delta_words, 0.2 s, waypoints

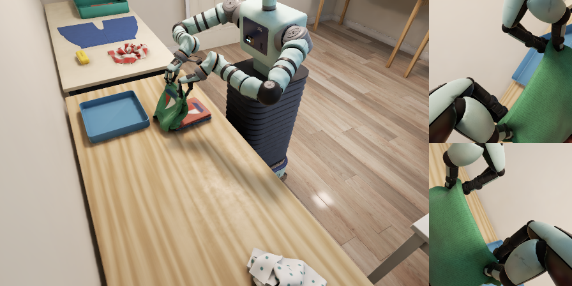R -202 674 1101, -30 94 -16, -53 -30 -79, 0, tips 15 26 104, 18 39 104, 4 37 105. L -136 674 998, -28 94 -20, 91 32 25, 2, tips 7 -24 104, 18 -37 103, 3 -40 106. Base. Camera 851, 1 69 72, 100 -1 0

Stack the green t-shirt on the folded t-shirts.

R right 0 tipaway 0t503540476i495473481m501487491 L right 1 near 1 tipaway 0 close 2t512457477i495525482m502516489 B500500500
